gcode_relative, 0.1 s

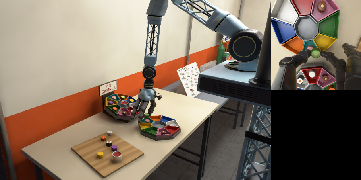R 551 71 93, 0 3 -100, 10 99 3, 27, tips 0 -26 175, 30 94 176, 0 24 177, -30 96 176. Camera -190 1100 717, 59 -73 -34, -77 -64 1

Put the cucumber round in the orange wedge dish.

G91 G1 X-2.0 Y-17.0 Z-0.6 A0.1 B0.0 C-0.4 S12.0
